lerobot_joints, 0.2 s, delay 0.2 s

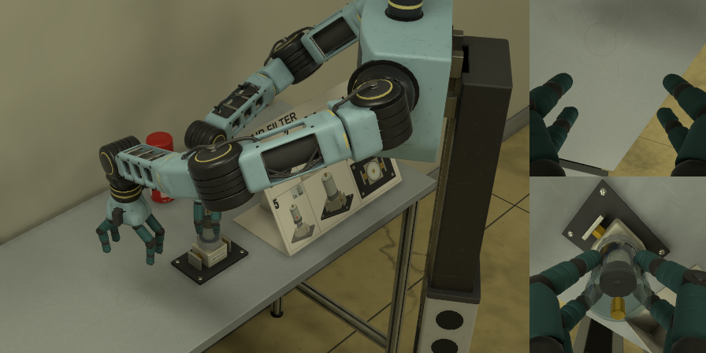R joints 48 11 -80 75 50 -80 145, 431 -6 929, 0 0 -100, 16 -99 0, 30, tips 19 -22 130, 19 23 131, -19 23 130, -19 -23 130. L joints 75 32 -99 71 -97 70 -150, 541 186 1001, -1 0 -100, -98 20 1, 81, tips 19 49 131, 19 -49 131, -19 -49 131, -19 49 131. Torso joints 912. Base. Camera 48 1472 2161, 14 -80 -59, -98 -18 1
{"right_j1.pos": 47.8, "right_j2.pos": 11.3, "right_j3.pos": -79.9, "right_j4.pos": 75.3, "right_j5.pos": 49.6, "right_j6.pos": -80.3, "right_j7.pos": 144.7, "right_grip.pos": 26, "right_thumb_x.pos": 19.4, "right_thumb_y.pos": -22.3, "right_thumb_z.pos": 130.0, "right_index_x.pos": 18.6, "right_index_y.pos": 23.5, "right_index_z.pos": 130.7, "right_middle_x.pos": -18.6, "right_middle_y.pos": 22.8, "right_middle_z.pos": 130.4, "right_ring_x.pos": -18.6, "right_ring_y.pos": -22.7, "right_ring_z.pos": 130.3, "left_j1.pos": 74.7, "left_j2.pos": 31.5, "left_j3.pos": -98.8, "left_j4.pos": 71.1, "left_j5.pos": -97.3, "left_j6.pos": 70.1, "left_j7.pos": -149.7, "left_grip.pos": 73, "left_thumb_x.pos": 18.7, "left_thumb_y.pos": 48.6, "left_thumb_z.pos": 131.0, "left_index_x.pos": 18.6, "left_index_y.pos": -48.7, "left_index_z.pos": 131.2, "left_middle_x.pos": -18.6, "left_middle_y.pos": -48.7, "left_middle_z.pos": 131.2, "left_ring_x.pos": -18.6, "left_ring_y.pos": 48.7, "left_ring_z.pos": 130.9, "t1.pos": 911.8, "forward.pos": 0.0, "left.pos": 0.0, "turn_left.pos": 0.0}

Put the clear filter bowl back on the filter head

{"right_j1.pos": 46.6, "right_j2.pos": 11.1, "right_j3.pos": -78.4, "right_j4.pos": 75.4, "right_j5.pos": 48.2, "right_j6.pos": -81.0, "right_j7.pos": 153.8, "right_grip.pos": 0, "right_thumb_x.pos": 18.4, "right_thumb_y.pos": -6.8, "right_thumb_z.pos": 124.5, "right_index_x.pos": 20.1, "right_index_y.pos": -2.1, "right_index_z.pos": 119.2, "right_middle_x.pos": -17.1, "right_middle_y.pos": -1.8, "right_middle_z.pos": 118.9, "right_ring_x.pos": -17.1, "right_ring_y.pos": 1.8, "right_ring_z.pos": 118.8, "left_j1.pos": 74.7, "left_j2.pos": 31.6, "left_j3.pos": -98.9, "left_j4.pos": 71.3, "left_j5.pos": -97.3, "left_j6.pos": 70.1, "left_j7.pos": -149.7, "left_grip.pos": 73, "left_thumb_x.pos": 18.1, "left_thumb_y.pos": 48.6, "left_thumb_z.pos": 130.9, "left_index_x.pos": 18.6, "left_index_y.pos": -49.2, "left_index_z.pos": 131.2, "left_middle_x.pos": -18.6, "left_middle_y.pos": -49.1, "left_middle_z.pos": 131.4, "left_ring_x.pos": -18.6, "left_ring_y.pos": 49.2, "left_ring_z.pos": 130.8, "t1.pos": 912.0, "forward.pos": 0.0, "left.pos": 0.0, "turn_left.pos": 0.0}
